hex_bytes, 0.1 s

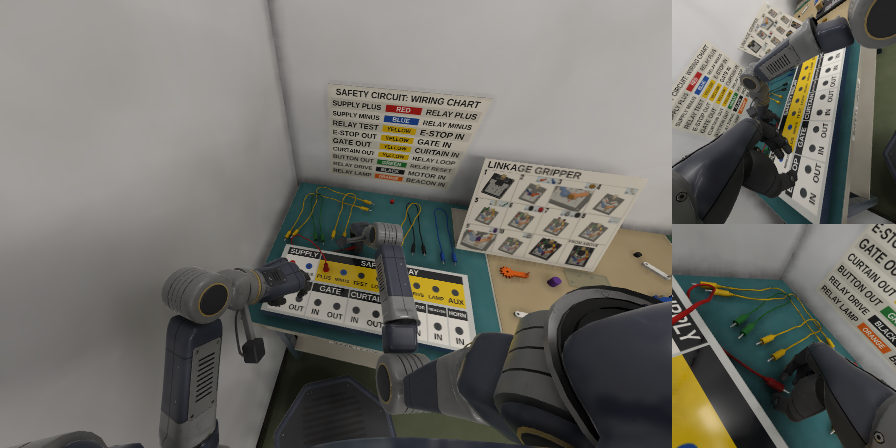R 64 693 452, -8 100 -2, -23 0 97, 11, tips 15 29 124, 16 65 125, 6 44 74, -10 40 66, -21 39 60. L -102 528 213, -7 99 14, -83 2 -55, 24, tips 15 -27 124, 24 -66 125, 6 -66 125, -10 -40 66, -22 -39 59. Base. Head -11 52. Camera 707, 0 78 62, 100 0 0

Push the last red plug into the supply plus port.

800800800800800800F378008008008008008008008008008008008008008008008048027FE800800800BFE800800800800800800800800800800800800800800800800800800800800
